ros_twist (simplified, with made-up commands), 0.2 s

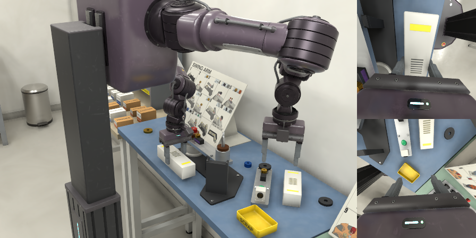R 337 -333 207, 0 0 -100, 63 -78 0, 78. L 256 83 47, 0 1 -100, -99 11 0, 56. Base. Camera -475 -977 772, 53 75 -40, 82 -58 -1

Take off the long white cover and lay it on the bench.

right_twist: {linear: {x: 0.000, y: 0.000, z: 0.000}, angular: {x: 0.00, y: 0.00, z: 0.00}}
right_gripper: {position: 0.078}
left_twist: {linear: {x: 0.001, y: 0.000, z: -0.032}, angular: {x: 0.00, y: 0.00, z: 0.00}}
left_gripper: {position: 0.046}
cmd_vel: {linear: {x: 0.000, y: 0.000}, angular: {z: 0.00}}
